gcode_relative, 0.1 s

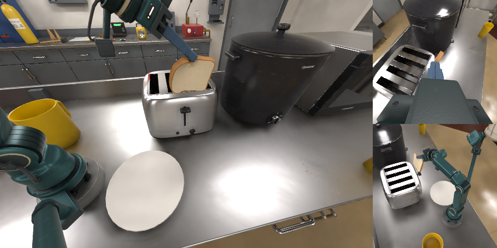R 338 -186 1223, 72 -27 -64, -43 -90 -11, 0. Camera 68 -354 1310, 59 40 -70, 56 -83 0

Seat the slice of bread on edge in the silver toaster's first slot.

G91 G1 X0.1 Y7.9 Z-0.9 A-0.5 B0.2 C4.1 S0.0
